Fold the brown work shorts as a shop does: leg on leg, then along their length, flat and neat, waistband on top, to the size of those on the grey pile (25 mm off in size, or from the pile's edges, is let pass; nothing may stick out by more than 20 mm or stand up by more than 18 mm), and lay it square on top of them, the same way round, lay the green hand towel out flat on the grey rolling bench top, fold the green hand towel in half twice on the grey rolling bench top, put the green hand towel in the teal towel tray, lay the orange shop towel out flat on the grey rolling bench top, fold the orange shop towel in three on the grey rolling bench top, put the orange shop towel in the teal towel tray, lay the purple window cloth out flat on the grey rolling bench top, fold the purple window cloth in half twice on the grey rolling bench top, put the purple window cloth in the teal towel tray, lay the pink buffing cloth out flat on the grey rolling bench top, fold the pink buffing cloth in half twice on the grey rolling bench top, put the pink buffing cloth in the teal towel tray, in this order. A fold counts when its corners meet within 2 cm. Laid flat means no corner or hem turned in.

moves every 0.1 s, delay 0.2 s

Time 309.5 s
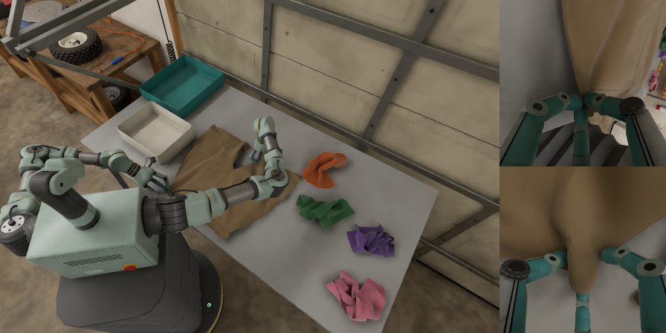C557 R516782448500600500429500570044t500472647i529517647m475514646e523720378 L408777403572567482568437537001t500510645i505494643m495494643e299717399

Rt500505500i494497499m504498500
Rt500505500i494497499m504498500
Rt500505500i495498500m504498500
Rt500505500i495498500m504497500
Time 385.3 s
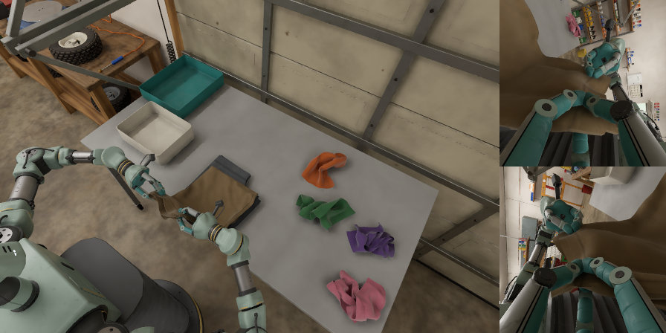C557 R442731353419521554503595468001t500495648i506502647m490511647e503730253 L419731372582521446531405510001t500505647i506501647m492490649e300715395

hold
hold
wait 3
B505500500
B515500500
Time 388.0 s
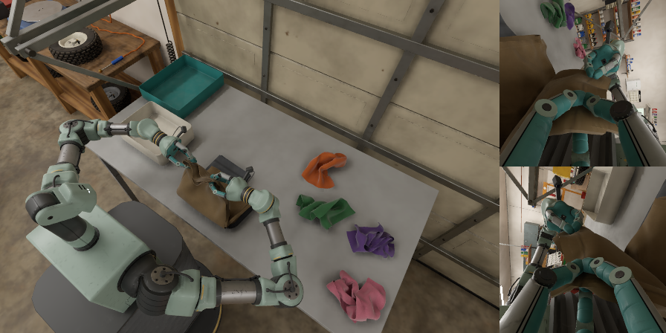C557 R467731389418521554502595468001t500495648i506502647m490511647e528730288 L444731408582521446531406511001t500505647i506501647m492490649e326715430

hold
hold
hold
hold
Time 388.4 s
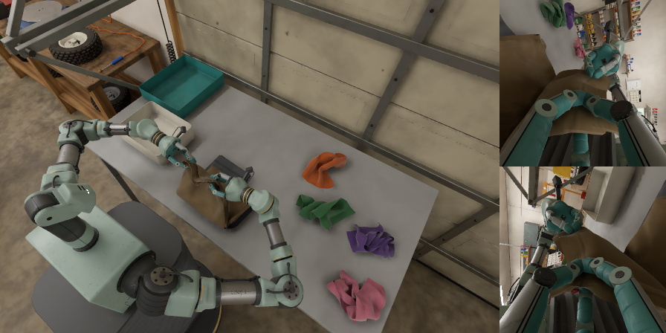C557 R467731388419521554502595468001t500495648i506502647m490511647e528730288 L444731407582521446531406511001t500505647i506501647m492490649e325715430

hold
hold
hold
R501498501498501501500 L501499501498499502500
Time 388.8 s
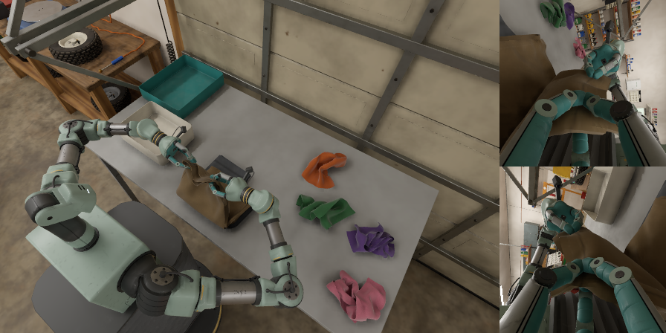C557 R467731388419521554502595468001t500495648i506502647m490511647e528730288 L444731407582521446531406511001t500505647i506501647m492490649e326715430

R502498504495502503500 L503499504496499504500
R505499507491503504500 L505499507493498506500
R507501510489504506500 L506500510491497508500
R510501511486504507500 L508502513489496510500
R510502512485505508500 L509503514487496512500
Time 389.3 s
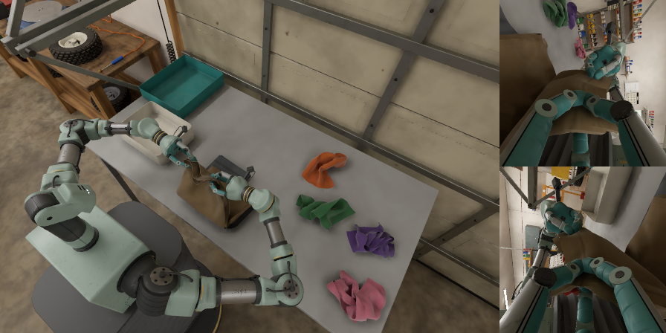C557 R468731390419522555498592461001t500495648i506502647m490511647e528729290 L445731409581522446536408517001t500505647i506501647m492490649e327714430

R510502513484505508500 L510504515487496512500
R509503514484506508500 L510503515487495512500
R509505514483506508500 L510504514487495512500
R509506513483506509500 L509504514486496513500
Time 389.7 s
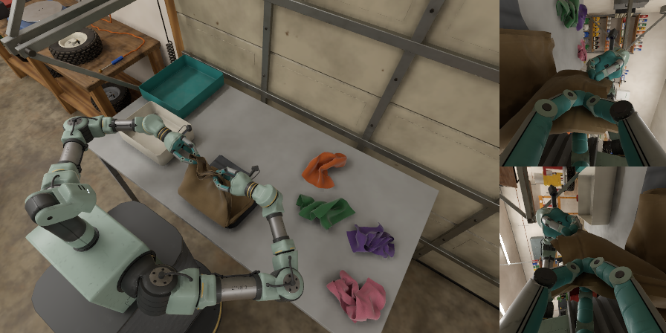C557 R472732395420524555487582444001t500495648i506502647m490511647e529727294 L448733415581525447547418533001t500505647i506501647m492490649e332712432

R508507513483505509500 L509506513486496513500
R508506513484506508500 L509506513487496513500
R508506512484506508500 L508507512487495512500
R508506510484506508500 L508507511487495512500
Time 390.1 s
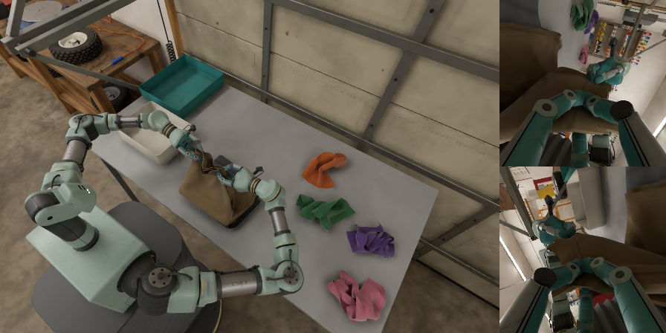C557 R476735401421527555474566430001t500495648i506502647m490511647e528725299 L452735420579528446557434549000t500505647i506501647m492489649e338710433

R508507509483506507500 L507507511488494513500
R508508509483507505500 L508507510490494514500
R508510509483507503500 L509508511492493515500
R508512509483508502500 L510510510493493516500
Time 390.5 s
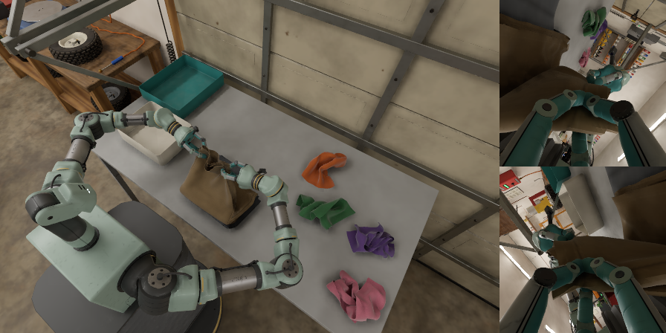C557 R479738405423532555463547420001t500495648i506502647m490511647e528723302 L455738425578532446562453562000t500505647i506501647m493489649e343708434

R507513510483508501500 L509513510493493516500e522485502
R507514510482508501500 L508515509493493516500
R506515510482508501500 L506516509493492516500
R505516510482508502500 L506517509493492517500
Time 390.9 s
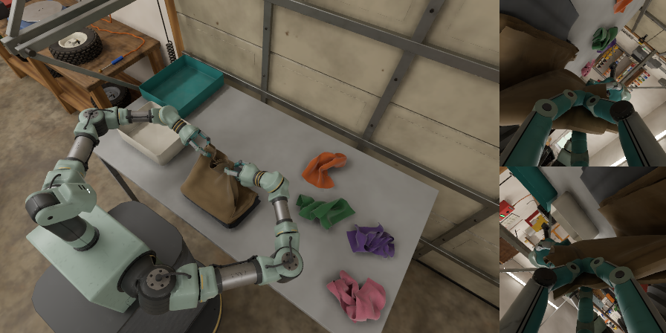C557 R482744409427542554454528416001t500495648i506502647m491511647e528719307 L459743429575542449564472572000t500505647i506501647m493489649e350703435

R505516509482508502500 L506518510493492517500
R505515508483508501500 L506518510493492516500
R505516507483509501500 L506518508494492516500
R504517507483510501500 L505517507495491516500
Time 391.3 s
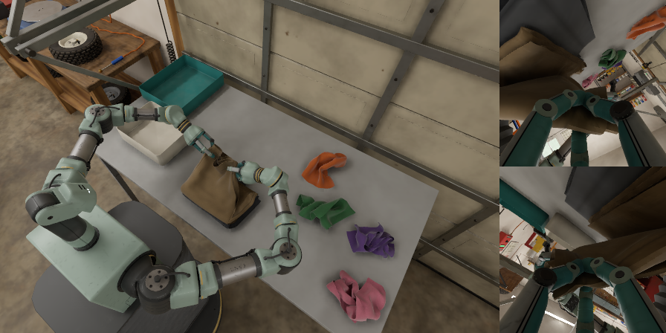C557 R484750412431552550445507417001t500495648i506502647m491511647e527716313 L461750433570552452560492579001t500505647i506501647m493489649e357700435

R503518506483510500500 L505516506495490515500
R504517506484511500500 L504517505495489515500
R504517505485511499500 L504518505496489515500
R504517505485511499500 L504517505496489515500
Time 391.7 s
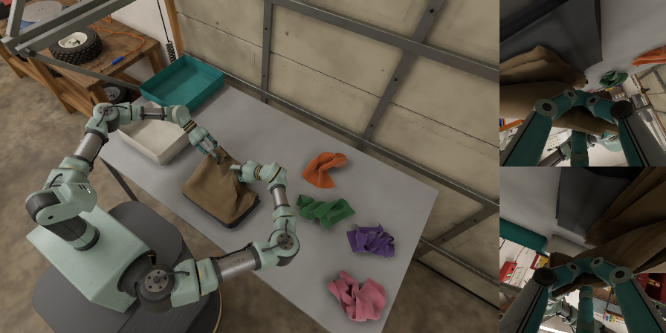C557 R486756415435560547437492423001t500495648i506502647m491511647e526714317 L463757436565561454552508585001t500505647i506501647m493489649e363698435

R503516504485510499500 L504516504496490514500
R502515504486509500500 L503516502496490513500
R501512503489508500500 L502513501498492510500
R500509502492506500500 L501510501499494508500
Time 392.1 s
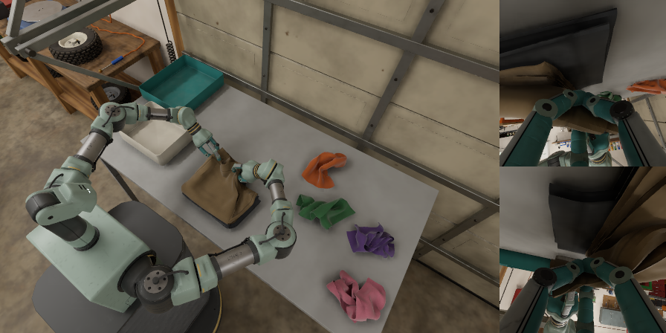C557 R488764417443571542426477437001t500495648i506502647m491511647e523712323 L465765438558570459536523591001t500505647i506501647m494488649e372696433

R499505500 L500505501
hold
R500499498500500499500
L499498499500500500500
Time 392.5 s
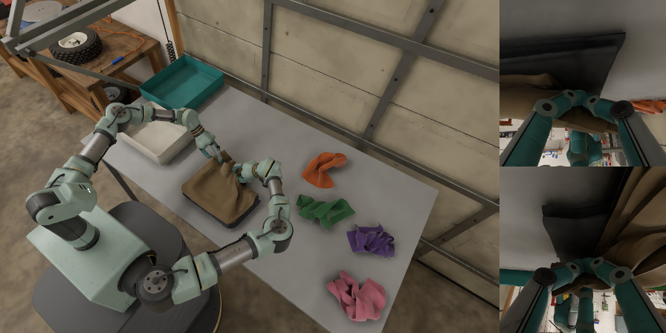C557 R488768418445574539422471444001t500495648i506502647m491511647e522711326 L465769439554575462527528592001t500505647i506501647m494488649e375696433

R499498499
R499499499
hold
hold
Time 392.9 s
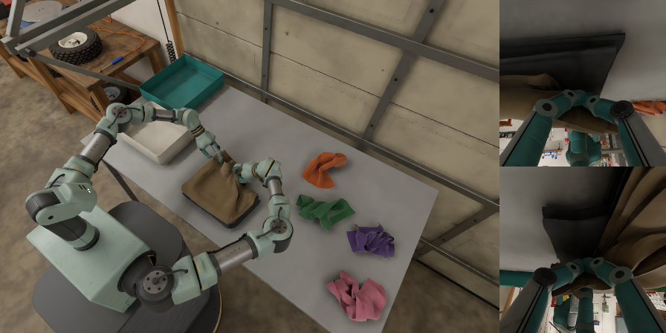C557 R489768418446574539422472444001t500495648i506502647m491511647e522711326 L466769439554575461527528592001t500505647i506501647m494488649e375696433

Rt500510494i488494492m510489493 L498499499t500491495i488503493m512515491
R500499498t500496498i500501497m500494497 Lt500504498i500496497m500508495
Rt500482499i514509499m489501499 L498499498t500518499i514488499m486500497
Rt500478500i519513500m485504500 L498499498t500521499i519485500m482497498
R499499499t500478499i520514500m485506500 Lt500521500i519484502m482495499
Rt500490500i511507501m492504501 L499499499499500500500t500510500i511491501m490496500
